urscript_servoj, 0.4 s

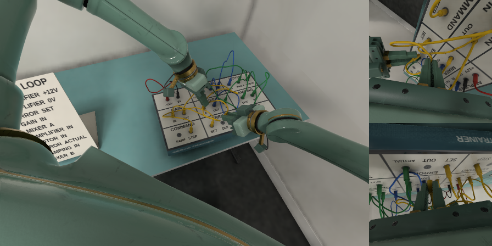R joints 68 30 -92 102 56 -41 32, 478 25 112, 33 64 -70, -89 45 0, 11. L joints -66 146 42 105 128 -27 20, 470 115 154, 5 -50 -87, 49 77 -41, 3. Torso joints 317. Base. Head 26 60. Camera 134 29 606, 45 21 -87, 43 -90 0
servoj([1.1862, 0.5253, -1.6079, 1.7885, 0.9695, -0.7198, 0.5666]) # right
rq_move(230) # right
servoj([-1.1564, 2.5396, 0.7349, 1.8307, 2.2387, -0.4768, 0.3415]) # left
rq_move(249) # left
set_torso([0.317])
set_base([0.000, 0.000, 0.0000])
set_head([0.4478, 1.0524])

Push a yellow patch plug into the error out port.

servoj([1.1688, 0.5095, -1.6265, 1.7477, 0.9715, -0.7137, 0.5476]) # right
rq_move(255) # right
rq_move(255) # left
set_head([0.4467, 1.0527])
